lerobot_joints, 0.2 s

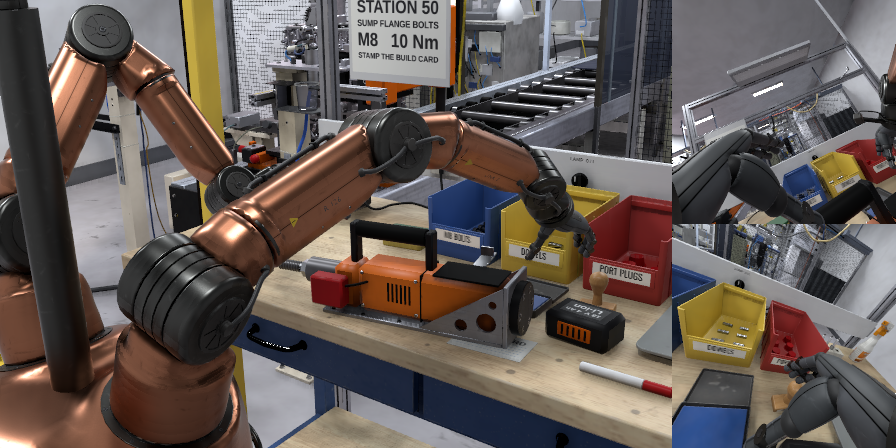R joints -3 63 -35 53 44 24 -5, 742 -278 120, 23 36 -91, 87 -49 2, 81, tips 12 -11 103, 17 89 104, 3 90 105, -11 90 102. L joints 2 36 23 132 2 -69 -8, 524 -18 244, 67 -48 -57, -69 -12 -71, 81, tips 12 10 103, 17 -89 104, 4 -89 106, -11 -90 102. Torso joints 180. Camera -472 -811 619, 72 61 -33, 63 -77 -4
{"right_j1.pos": -2.7, "right_j2.pos": 62.7, "right_j3.pos": -34.9, "right_j4.pos": 53.1, "right_j5.pos": 44.1, "right_j6.pos": 24.3, "right_j7.pos": -5.4, "right_grip.pos": 100, "right_thumb_x.pos": 12.1, "right_thumb_y.pos": -10.8, "right_thumb_z.pos": 103.1, "right_index_x.pos": 17.3, "right_index_y.pos": 89.2, "right_index_z.pos": 103.9, "right_middle_x.pos": 3.0, "right_middle_y.pos": 89.8, "right_middle_z.pos": 105.4, "right_ring_x.pos": -10.5, "right_ring_y.pos": 89.9, "right_ring_z.pos": 102.3, "left_j1.pos": 2.0, "left_j2.pos": 36.1, "left_j3.pos": 22.7, "left_j4.pos": 132.3, "left_j5.pos": 1.6, "left_j6.pos": -68.7, "left_j7.pos": -8.5, "left_grip.pos": 100, "left_thumb_x.pos": 12.3, "left_thumb_y.pos": 10.3, "left_thumb_z.pos": 103.1, "left_index_x.pos": 17.4, "left_index_y.pos": -89.1, "left_index_z.pos": 104.2, "left_middle_x.pos": 3.7, "left_middle_y.pos": -89.2, "left_middle_z.pos": 105.8, "left_ring_x.pos": -10.8, "left_ring_y.pos": -90.4, "left_ring_z.pos": 102.3, "t1.pos": 179.6}

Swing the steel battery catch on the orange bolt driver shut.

{"right_j1.pos": -6.6, "right_j2.pos": 68.5, "right_j3.pos": -39.8, "right_j4.pos": 50.0, "right_j5.pos": 45.6, "right_j6.pos": 22.1, "right_j7.pos": 8.4, "right_grip.pos": 100, "right_thumb_x.pos": 12.2, "right_thumb_y.pos": -10.9, "right_thumb_z.pos": 103.3, "right_index_x.pos": 17.3, "right_index_y.pos": 89.2, "right_index_z.pos": 103.9, "right_middle_x.pos": 3.0, "right_middle_y.pos": 89.7, "right_middle_z.pos": 105.5, "right_ring_x.pos": -10.4, "right_ring_y.pos": 89.8, "right_ring_z.pos": 102.3, "left_j1.pos": 2.0, "left_j2.pos": 34.4, "left_j3.pos": 23.1, "left_j4.pos": 132.9, "left_j5.pos": 2.3, "left_j6.pos": -67.8, "left_j7.pos": -8.4, "left_grip.pos": 100, "left_thumb_x.pos": 12.3, "left_thumb_y.pos": 10.5, "left_thumb_z.pos": 103.1, "left_index_x.pos": 17.4, "left_index_y.pos": -89.3, "left_index_z.pos": 104.5, "left_middle_x.pos": 3.7, "left_middle_y.pos": -89.4, "left_middle_z.pos": 105.8, "left_ring_x.pos": -10.7, "left_ring_y.pos": -89.7, "left_ring_z.pos": 101.8, "t1.pos": 179.5}
